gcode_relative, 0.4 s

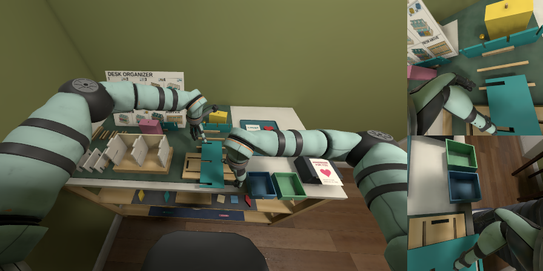R 375 -86 903, 43 34 -84, -66 -52 -55, 80, tips 12 -7 104, 18 86 105, 3 85 106. L 530 34 904, -43 -33 -84, -66 -52 54, 80, tips 12 7 104, 18 -86 105, 4 -85 105. Base. Camera 132 2 1386, 66 3 -75, 4 -100 0

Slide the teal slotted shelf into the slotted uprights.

T1 G91 G1 X16.8 Y-16.3 Z-0.1 A0.3 B0.2 C13.4 S79.6
T2 G91 G1 X-16.3 Y15.6 Z0.0 A0.0 B0.2 C13.5 S79.5
